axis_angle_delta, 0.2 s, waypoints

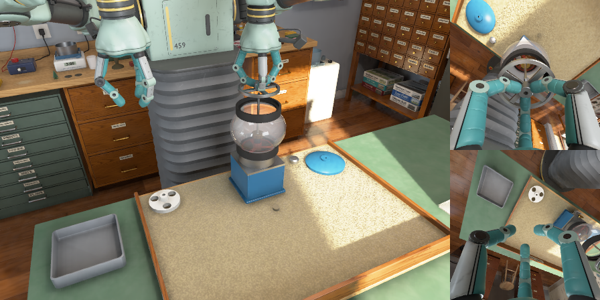R 498 -223 1137, 0 0 -100, -5 100 0, 36, tips 0 -26 147, 22 13 147, -22 13 147. L 454 65 1093, 0 0 -100, 96 -29 0, 16, tips 0 17 132, 13 -7 132, -14 -7 132. Base. Camera 1120 -246 1393, -80 26 -55, 33 94 -3

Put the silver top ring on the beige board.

right position: 0.0 0.0 0.0; gripper: 3.6; index: 0.0 0.0 0.0; middle: 0.0 0.0 0.0
left position: 0.2 0.3 1.1; rotation: -0.96 -0.05 0.29 0.1; gripper: 0.1; thumb: 0.0 -0.7 -0.4; index: -1.3 0.7 -0.9; middle: 1.3 0.6 -0.9
base: 0.0 0.0 0.0
